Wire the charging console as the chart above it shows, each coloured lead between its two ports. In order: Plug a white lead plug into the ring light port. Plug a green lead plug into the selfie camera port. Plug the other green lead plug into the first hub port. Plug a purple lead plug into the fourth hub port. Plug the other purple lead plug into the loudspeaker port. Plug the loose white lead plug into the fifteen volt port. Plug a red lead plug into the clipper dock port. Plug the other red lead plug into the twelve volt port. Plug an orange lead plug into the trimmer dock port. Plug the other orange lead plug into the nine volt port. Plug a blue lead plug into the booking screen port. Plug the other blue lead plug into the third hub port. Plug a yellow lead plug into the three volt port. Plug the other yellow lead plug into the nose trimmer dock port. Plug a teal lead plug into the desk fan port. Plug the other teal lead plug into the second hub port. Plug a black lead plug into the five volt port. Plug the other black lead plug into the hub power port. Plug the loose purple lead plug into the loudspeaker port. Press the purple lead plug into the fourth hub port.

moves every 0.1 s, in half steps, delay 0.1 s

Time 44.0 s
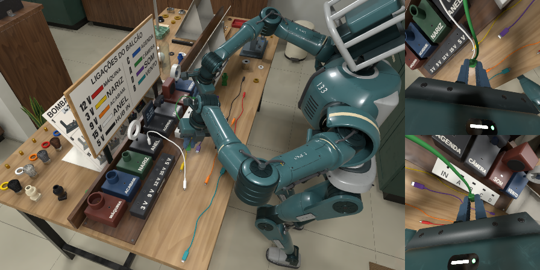C547 R497685476470592523464466587012e569618511 L492684410471595510592525530016e533627334

R466500512486522528500 L496494536528484508500e504502494
R466502512488520526500 L496494536528484508500
R466502512488520526500 L494492534528484508500
R466500512488520528500 L494494534528484506500
R466502512488520528500 L494494536528484508500
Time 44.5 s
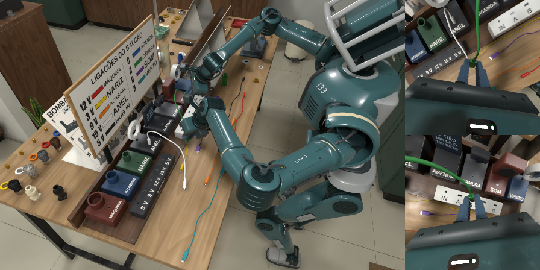C547 R487684479451585520491472596012e570620515 L490682420461588529584521550016e534629332

R464502512486520526500e496508500 L494494536526484508500
R464500512486522526500 L494492536526484508500
R464500510488522528500 L494492536528484508500
R464500512488520528500 L494492536528484508500
R464500512488520526500 L494492536528484508500
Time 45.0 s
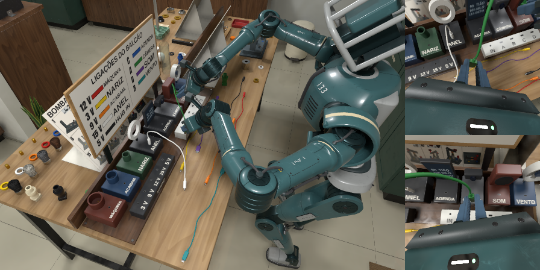C547 R478685482435573522516485598012e570623516 L489681429450575543574512566016e533633333

R466504512488520526500 L494492536526484508500
R468512510488518524500 L496492532524486508500
R476528510492514518500 L496494524518490506500
R486546506496510512500 L498496514512494504500
R492554502 L498500506506496502500
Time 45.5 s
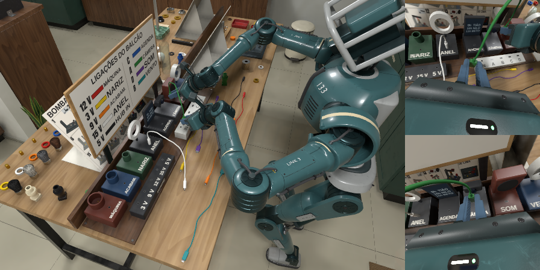C547 R470689485426561527533499594012e568630514 L487679437440562550565501576016e531638336

R496552500e494526490 L500500502
R500538500
R502522500
R502510500
R500506500
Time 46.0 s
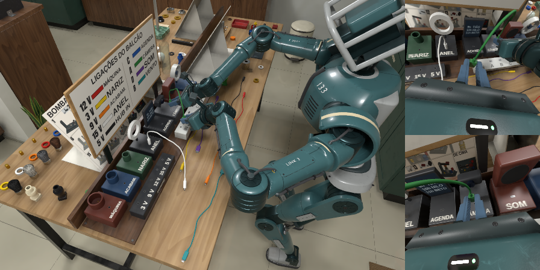C547 R469699485425560527534500594012e566637512 L487679438439561551564500577016e531638336

hold
hold
hold
R500510500
R502520502
R502522502
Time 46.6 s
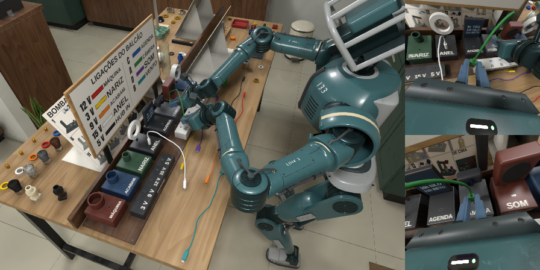C547 R469701485425560527534500594012e566638512 L487679438439561551564500577016e531638336

R500514500
R500512498
R500514498498500500500
R502518500
R502524500
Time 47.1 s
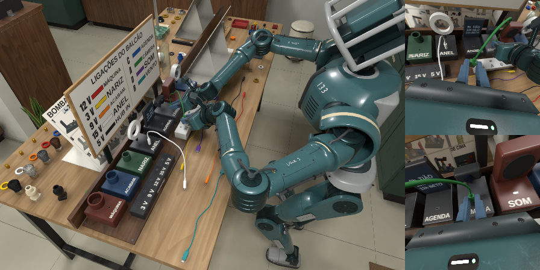C547 R469704485424559527534500594012e566640512 L488678438439561551564500577016e531638336

R504530500
R504532498
R504530498
R504528498
R502522500
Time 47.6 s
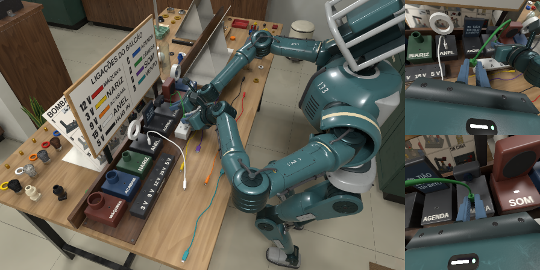C547 R469705485423557528534500594012e566642512 L488678438438561551564500577016e531638336

R500514500
R500506500
R500502500
R500500500
hold
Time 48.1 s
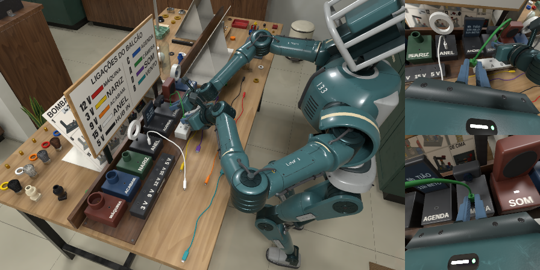C547 R469705485425560527534500594012e566641512 L487679438439561551564500577016e531639336

hold
R500500500500500500515
R504498498
R522476492e504472510 Le500500502
R542448486
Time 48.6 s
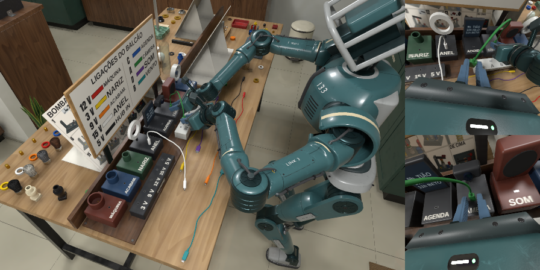C547 R470705485425560527534500594026e566641512 L487679438439561551564500577016e531638336

R552430482 L500500500
R554426486500500498500 L500502502
R558428500500494498500 L502504514500496500500
R564436514500488498500e546444554 L506508526500490500500e482500536
R572450533500482498500 L510514542500484500500
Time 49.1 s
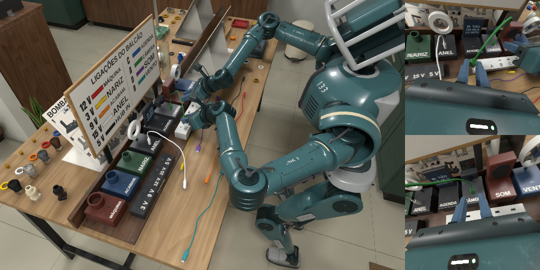C547 R485686482424560524531500595027e571627521 L488679440438561549562500578016e530639337

R578462545500476498500 L512520552500480500500
R582468553500472500500 L514522560500478500500
R582472553500472500500e609482583 L516520560500476500500
R582472553500472500500e619484573 L516520560500478500500
R580474551500472498500e624492563 L514522558500478500500
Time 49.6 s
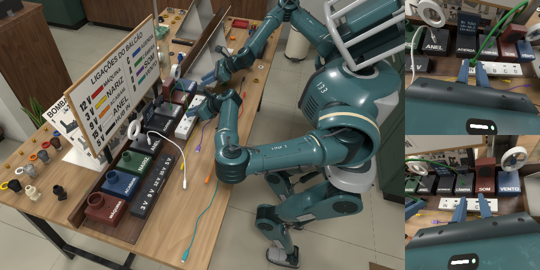C547 R506676495421561507508500600027e594619543 L491684455429561536546500589016e523642358

R570478541500476498500e610502547 L504526556500482500500
R554482532500482500500e588514533 L492530552500486500500
R532490518500490500500e556518522 L478538544
R512496510500496500500e524516510 L470544536500498500500
R502500504500498500500 L472548524
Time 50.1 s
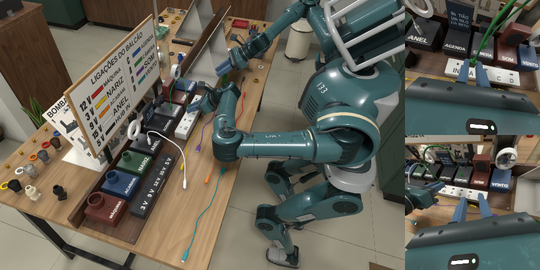C547 R521672504421561494492500600027e620620554 L489693469426561527534500594016e522648379

L482544516
L492532508
L498518504e502506506
L500510500e500498502
hold
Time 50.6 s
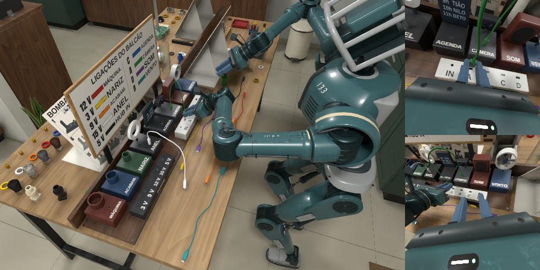C547 R521671504421561493491500600027e621621555 L486702472426561527534500594016e523653384

L500502500
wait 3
L500508500
L498516500
L498518500
L500514500
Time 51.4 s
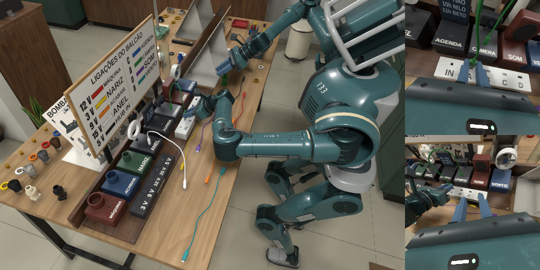C547 R521672504421561493491500600027e621621555 L486704472426561527534500594016e523653384

L500512500
L500514500
L502518500
L502526500
L502530498500500498500
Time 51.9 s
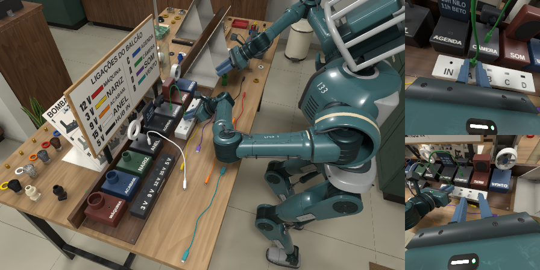C547 R521671504421561493491500600027e621621555 L486706472425560527534500594016e523655384

L504532498
L504530498
R498502500 L504528498
L502520498
L500512498
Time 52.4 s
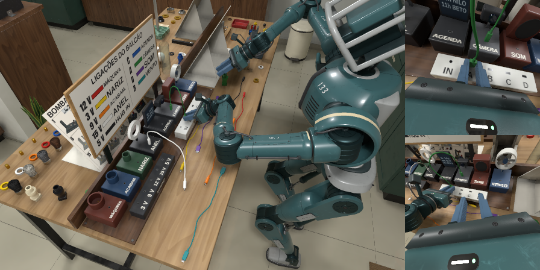C547 R521671504421561493491500600027e621621555 L486708472423558528534499594016e524657384

L500506500
L500500500
hold
hold
hold
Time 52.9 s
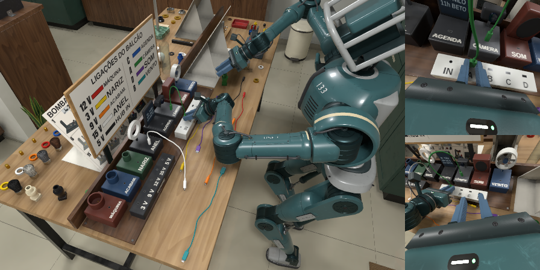C547 R521672504421561493491500600027e621621555 L486707472425561527534499594016e524656384

L500500500500500500515
hold
hold
hold
L512488494
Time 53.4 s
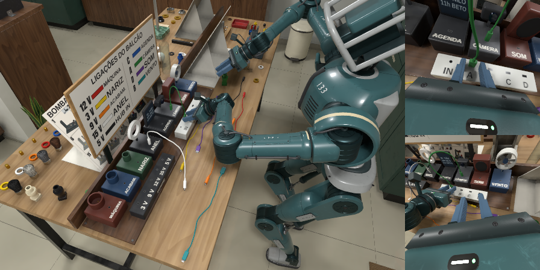C547 R521671504421561493491500600027e621621555 L486708472425561527534499594031e524656384

L534466486
R500500500500500498500 L552450480498500500500e492468482
R500502502502498498500 L560448478496502498500
R500508504506494494503 L554456478492506496503
R500514504508490488500 L538468480486510492500
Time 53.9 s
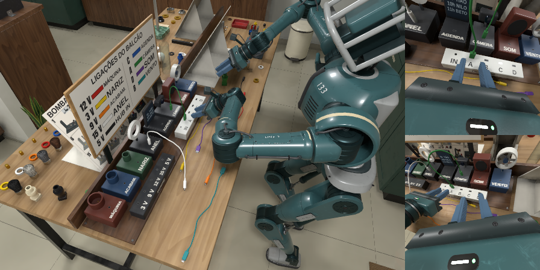C547 R521672504422562493490499600027e621621555 L497697468426562527535501593031e522651381

R500520506512486484495 L522480482480516490500
R502526508516484482500e484492494 L508486482476520488495
R502526508518482480500e480496494 L502488482476522486500
R502528508518482478500 L500488484474522486500
R502528508518482478500 L500490484474524486500
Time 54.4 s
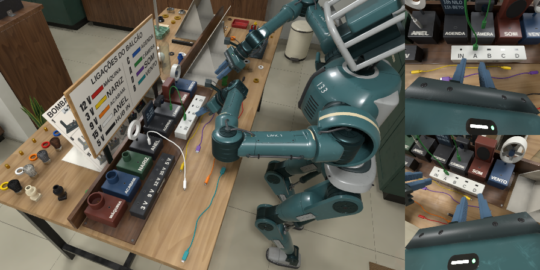C547 R521678506434575492475489596025e617618553 L501692462438574525551514585029e521643376

R502526510518482478500 L500490484474524486500
R502526510518482478500 L500490482474522486500
R502526510518482478500 L500490482474522486500
R502524512518482478500 L498496480474522486500
R500520512518482478500 L498502478474522488500
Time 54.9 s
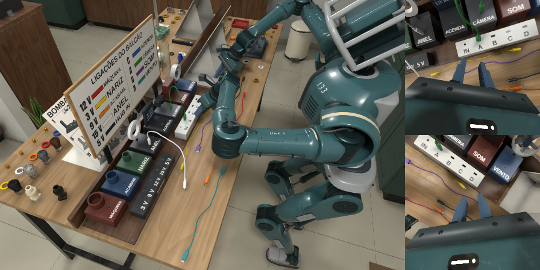C547 R522685509452588496456480588025e610615550 L501690458453587518571525566029e521636374

R500518514518482478500 L498506478474522488500
R502516514518482480500 L498508476474522486500
R502514514518482480500 L500510476474524486500
R502514514518482478500 L500510476474524486500
R502514514518482478500 L498510476474522486500
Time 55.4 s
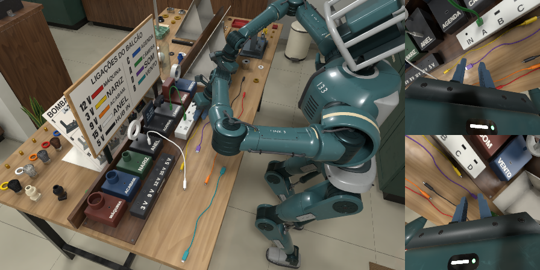C547 R522690512471596505437477575025e601614545 L501691451467594504586528542029e521634374

R502514516518482478500 L498510476474522488500
R502514516520482478500 L498512474474522488500
R502514516518482478500e468510480 L498510474474522486500
R500514516518482480500e470516484 L496510474474522486500
R502514516518482480500 L498510476474522486500
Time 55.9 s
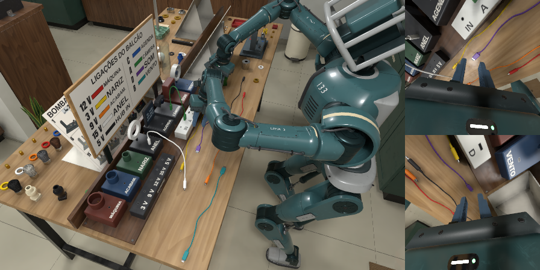C547 R523694517489598518421481559025e592614539 L500694444478597486596524517029e522633377

R502516514518482478500 L498514478474522486500
R502524512518482478500 L498522480474522488500
R500532510518482480500 L498530484474524488500
R502538510518482478500e464534476 L500536486474524488500
R502540508518482478500e466542478 L500538490476522488500
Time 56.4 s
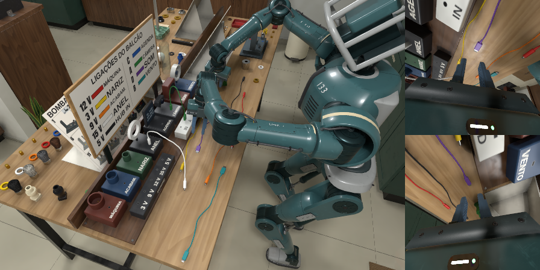C547 R523700520504594534410489541025e583618533 L500700439485593467599513490029e522635384

R502540506518482480500 L500540492476520488500
R502532504514484484500 L500532494480516490500
R502520504510490490500 L500522496486512492500
R502512502506496494500e492520496 L500512498492508496500
R500506500e498522504 L500506498
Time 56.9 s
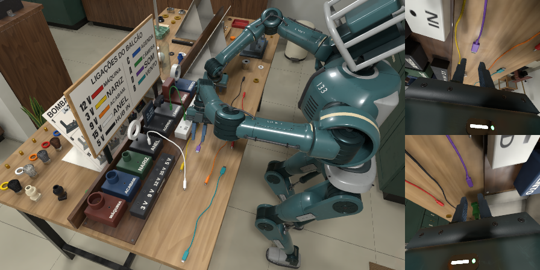C547 R524709522513588547404499528025e576625527 L500708437487587453597500474029e523640392

R500504502502498498500 L500504498498502500500
R500502500500498500500
R500500500 L500500500500500500500
R500500500
hold
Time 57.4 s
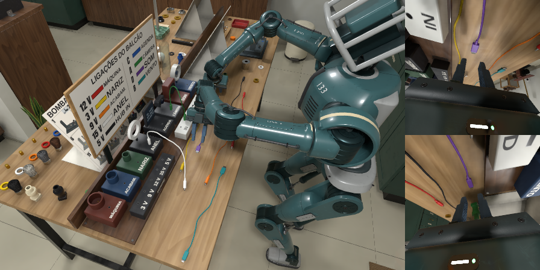C547 R524709522513587547404500527025e576628527 L500709437487587452596500473029e524641393

R500510500506500500500 L500510500496498502500
R500528498514498498500 L500528502488496504500
R502542496516496496500 L502540502484496504500
R500542498514496496500 L502540502486498504500
R500534500510498496500e488534486 L500534500490498502500
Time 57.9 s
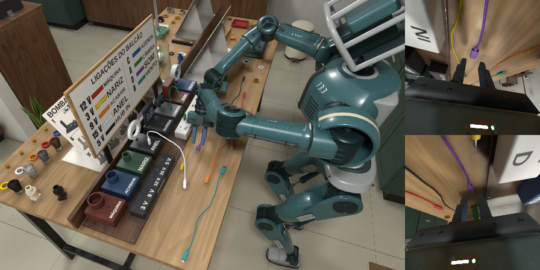C547 R524716521514582555403499526025e573631524 L500715437486582444597500475029e525644398

R500526498506498498500e494536496 L500528500
R500520500e500524502 L500522500
R500512502 L500514500
R500506500 L500508500
hold
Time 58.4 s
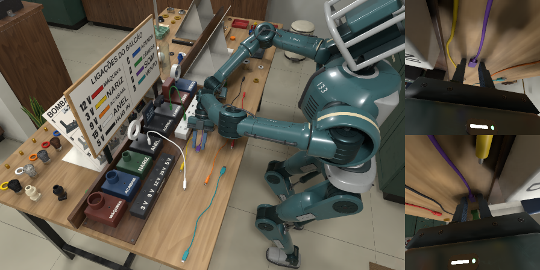C547 R524721521514580558403499525025e571638522 L500721437486580442597499476029e527649402

L500504500500500500500
R500504500500500500475 L500504500500500500471
hold
hold
hold
hold
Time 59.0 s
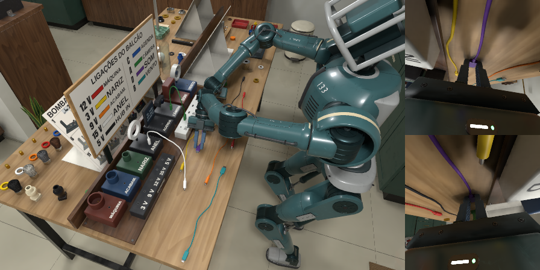C547 R524721521514580559403499525012e571638522 L500721438486580441597500476016e527649403

hold
R498498502 L498498498
R500472500 L498472498
R500440500 L500442500
R498426498498504504500 L502428502504498502500
R492430498494508510500 L500432504508494504500
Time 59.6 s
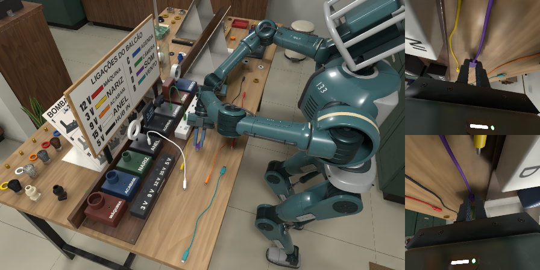C547 R524715521514580558403499524012e572634523 L500715437486580442597500476016e526645401

R486438498492514516500 L498438506516490504500
R482444498490518520500 L500444508520488506500e494440474
R480450496488518520500 L500450510522488508500
R482456496488518520500 L500454510522488508500
R486468496492514516500 L500466506518490504500
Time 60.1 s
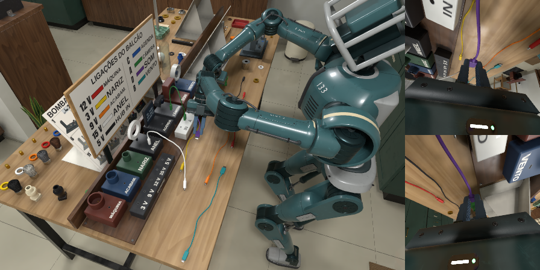C547 R520698520508586550408488537012e577626528 L500698439485587453598508485016e524632394

R490478496494510512500 L500478504512492502500
hold
R498498500 L500498502
hold
hold
